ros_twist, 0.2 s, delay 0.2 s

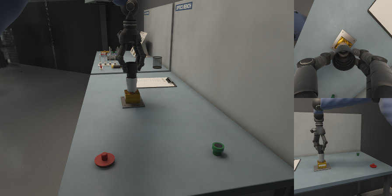R 683 -626 1035, 0 0 -100, 82 -57 0, 48, tips 0 -35 176, 15 35 178, -15 36 178. Base. Camera -209 -893 1244, 91 19 -37, 21 -98 1

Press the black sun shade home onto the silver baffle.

twist: {linear: {x: -0.001, y: -0.001, z: -0.025}, angular: {x: 0.00, y: 0.00, z: 0.00}}
gripper: {position: 0.033}
thumb: {thumb_x: 0.000, thumb_y: 0.000, thumb_z: 0.000}
index: {index_x: 0.000, index_y: 0.000, index_z: 0.000}
middle: {middle_x: 0.000, middle_y: 0.000, middle_z: 0.000}
cmd_vel: {linear: {x: 0.000, y: 0.000}, angular: {z: 0.00}}
